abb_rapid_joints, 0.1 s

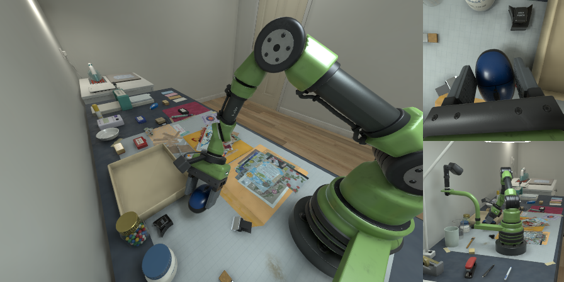R joints -23 54 107 56 43 22, 257 215 77, -18 53 -83, 95 31 -1, 59. Camera 68 326 421, 63 -50 -60, -62 -79 0
MoveAbsJ [-22.7,54.2,106.5,55.9,43.1,22.4], vmax, fine, tool0;
g_MoveTo 59.4;

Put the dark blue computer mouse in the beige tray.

MoveAbsJ [-25.6,56.5,93.4,55.0,40.9,43.4], vmax, fine, tool0;
g_MoveTo 51.0;
